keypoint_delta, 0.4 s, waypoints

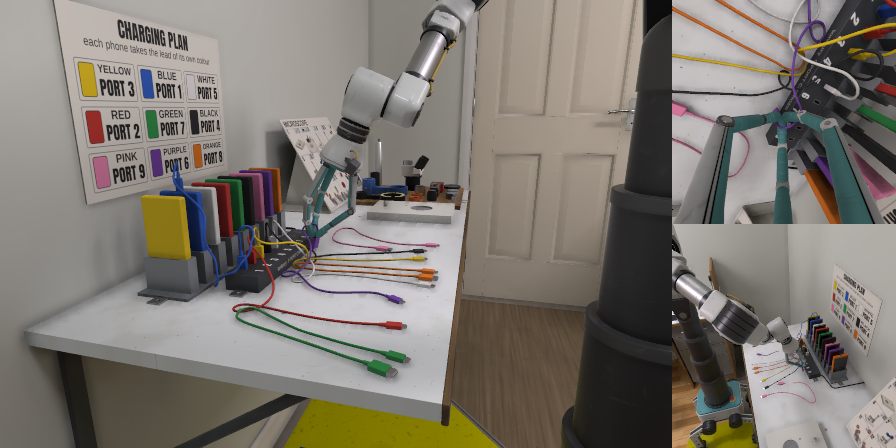R -51 236 871, -38 92 12, -88 -40 28, 1, tips 0 -12 199, 5 0 202, -4 -1 201. Base. Camera 286, 0 25 97, 100 2 0

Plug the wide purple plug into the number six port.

R505459475544510486550521484t500508500i494499498m506500498 B500500500
